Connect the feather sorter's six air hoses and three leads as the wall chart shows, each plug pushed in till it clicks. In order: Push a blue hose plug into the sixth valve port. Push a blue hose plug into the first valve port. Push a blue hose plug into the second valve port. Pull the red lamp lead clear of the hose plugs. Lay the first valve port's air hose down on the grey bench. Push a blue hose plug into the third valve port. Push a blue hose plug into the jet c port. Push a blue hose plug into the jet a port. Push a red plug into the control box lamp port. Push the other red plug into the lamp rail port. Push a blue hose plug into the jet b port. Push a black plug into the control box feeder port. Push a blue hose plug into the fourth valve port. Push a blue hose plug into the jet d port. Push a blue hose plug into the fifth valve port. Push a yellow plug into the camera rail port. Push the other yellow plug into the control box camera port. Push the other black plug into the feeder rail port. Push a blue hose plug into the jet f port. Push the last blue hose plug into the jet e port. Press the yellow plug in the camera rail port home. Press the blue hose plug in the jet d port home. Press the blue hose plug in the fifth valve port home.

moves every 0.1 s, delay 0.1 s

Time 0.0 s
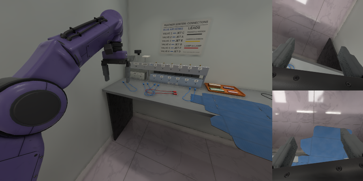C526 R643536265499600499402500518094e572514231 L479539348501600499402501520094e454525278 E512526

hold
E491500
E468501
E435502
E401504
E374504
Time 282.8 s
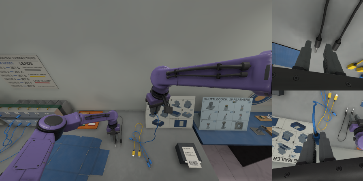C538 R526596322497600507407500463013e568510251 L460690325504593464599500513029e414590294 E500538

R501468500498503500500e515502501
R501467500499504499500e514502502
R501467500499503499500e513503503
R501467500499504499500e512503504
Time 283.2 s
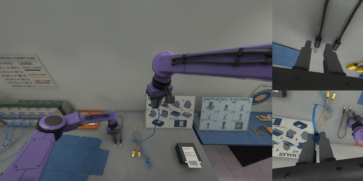C538 R526584322497600505405499468013e573510251 L460690325504593464599500512029e413590294 E500538

R502468501498503500500e511504505
R502469501499503500500e510504506
R503469502499503500500e509504507
R503469503499503500500e507504508
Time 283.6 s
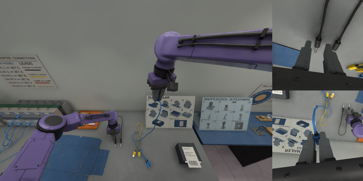C538 R527572322498600504404499472013e578511252 L460690325504593464599500513029e413590294 E500538

R503469504499503500500e505504509
R503472503499502499500e504505510 L500500500
R503477503499502499500e504505510
R502483502
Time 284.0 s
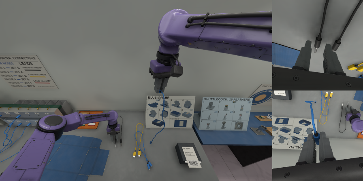C538 R528561323498600503403499475013e580513256 L460690325504593464599500513029e413590294 E500538

R502488501e503503506
R501493500
hold
hold
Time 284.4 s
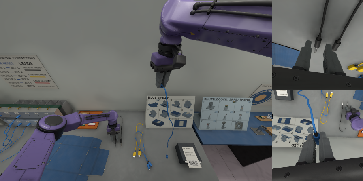C538 R529556324499600503403500476013e581514258 L460690325504593464599500513029e414590294 E500538

hold
hold
hold
hold
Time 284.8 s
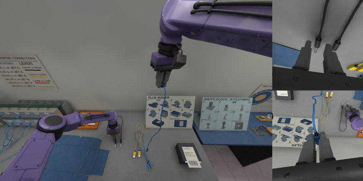C538 R529556324499600503403500476013e581514258 L460690325504593464599500513029e414590294 E500538

hold
hold
hold
hold
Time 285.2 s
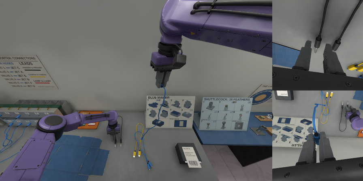C538 R529556324499600503403500476013e581514258 L460690325504593464599500513029e413590294 E500538

hold
hold
hold
hold
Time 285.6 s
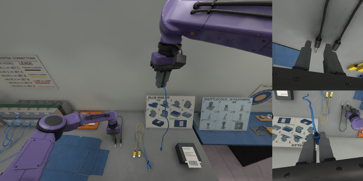C538 R529556324499600503403500476013e581514258 L460690325504593464599500513029e413590294 E500538

hold
hold
hold
hold
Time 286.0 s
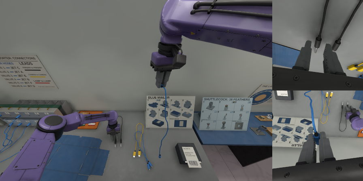C538 R529556324499600503403500476013e581514258 L460690325504593464599500513029e413590294 E500538

hold
hold
hold
hold
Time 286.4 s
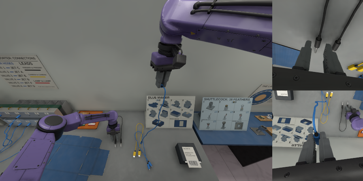C538 R529556324499600503403500476013e581514258 L460690325504593464599500513029e413590294 E500538

hold
hold
hold
hold
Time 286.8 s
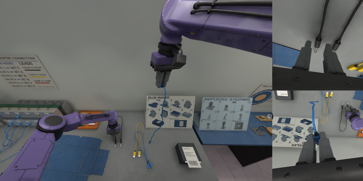C538 R529556324499600503403500476013e581514258 L460690325504593464599500513029e413590294 E500538

hold
hold
hold
hold
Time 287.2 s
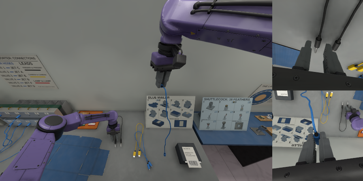C538 R529556324499600503403500476013e581514258 L460690325504593464599500513029e413590294 E500538

hold
hold
hold
hold
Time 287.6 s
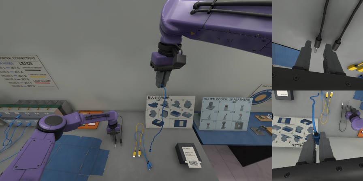C538 R529556324499600503403500476013e581514258 L460690325504593464599500513029e413590294 E500538

hold
hold
hold
hold
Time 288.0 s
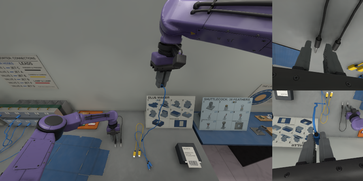C538 R529556324499600503403500476013e581514258 L460690325504593464599500513029e413590294 E500538

hold
hold
hold
hold
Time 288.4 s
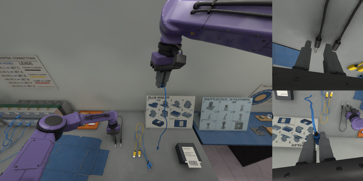C538 R529556324499600503403500476013e581514258 L460690325504593464599500513029e413590294 E500538

hold
hold
hold
hold
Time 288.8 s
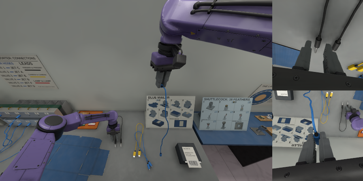C538 R529556324499600503403500476013e581514258 L460690325504593464599500513029e413590294 E500538

hold
hold
hold
hold
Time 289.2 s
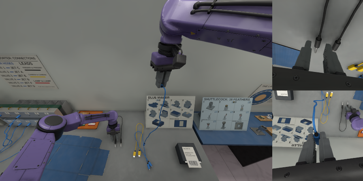C538 R529556324499600503403500476013e581514258 L460690325504593464599500513029e413590294 E500538

hold
hold
hold
hold
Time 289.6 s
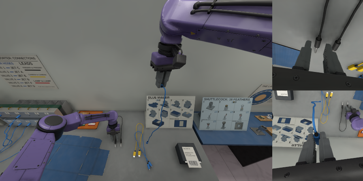C538 R529556324499600503403500476013e581514258 L460690325504593464599500513029e413590294 E500538

hold
hold
hold
hold
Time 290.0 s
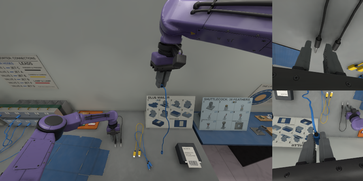C538 R529556324499600503403500476013e581514258 L460690325504593464599500513029e413590294 E500538

hold
hold
hold
hold
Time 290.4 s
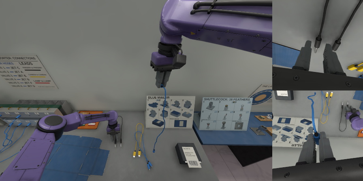C538 R529556324499600503403500476013e581514258 L460690325504593464599500513029e413590294 E500538

hold
hold
hold
hold
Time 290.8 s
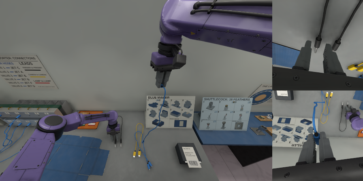C538 R529556324499600503403500476013e581514258 L460690325504593464599500513029e413590294 E500538

hold
hold
hold
hold
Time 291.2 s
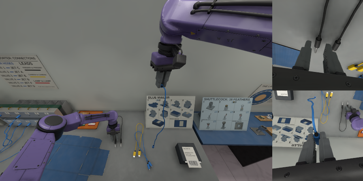C538 R529556324499600503403500476013e581514258 L460690325504593464599500513029e413590294 E500538

hold
hold
hold
hold
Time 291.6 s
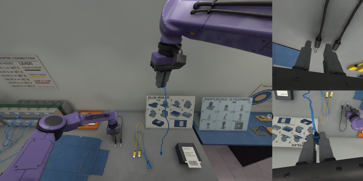C538 R529556324499600503403500476013e581514258 L460690325504593464599500513029e413590294 E500538

hold
hold
hold
hold
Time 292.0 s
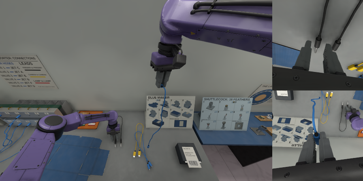C538 R529556324499600503403500476013e581514258 L460690325504593464599500513029e413590294 E500538

L500502500
L500504500
L500507499
L500509499
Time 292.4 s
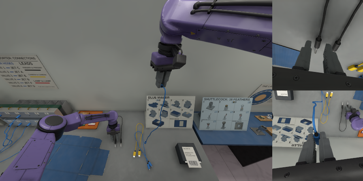C538 R529556324499600503403500476013e581514258 L460690325504593464599500512029e414591294 E500538

L500510498
L500509498
L500507498e499507498
L500505498
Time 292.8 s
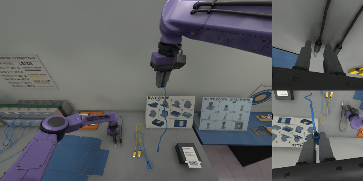C538 R529556324499600503403500476013e581514258 L460694324504593464599500512029e415593294 E500538

L499503499
L500501500
hold
L500500500500500500472
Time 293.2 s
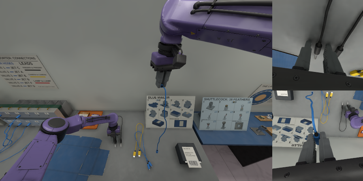C538 R529555324499600503403500476013e581514258 L460695324504593464599500512029e414594293 E500538

hold
hold
hold
hold
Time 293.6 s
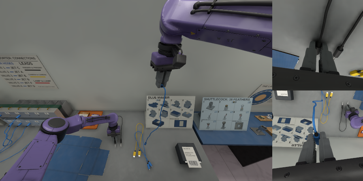C538 R529556324499600503403500476013e581514258 L460695324504593464599500512013e414594293 E500538

hold
hold
hold
hold
